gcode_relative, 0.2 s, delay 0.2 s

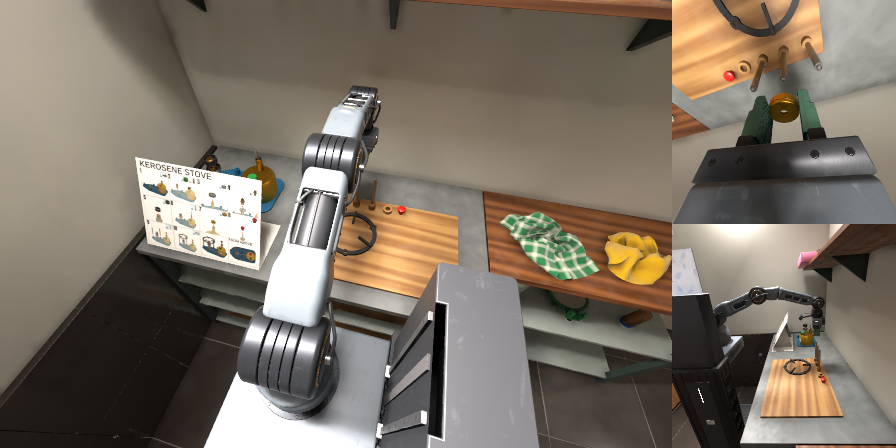R 79 -625 250, 0 0 -100, 99 -16 0, 33. Base. Head -75 52. Camera -40 94 836, 16 -59 -79, -97 -26 0

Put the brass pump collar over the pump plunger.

G91 G1 X0.0 Y0.0 Z0.0 A0.0 B0.0 C0.0 S29.6
M100 (base) 6.9 0.0 0.4
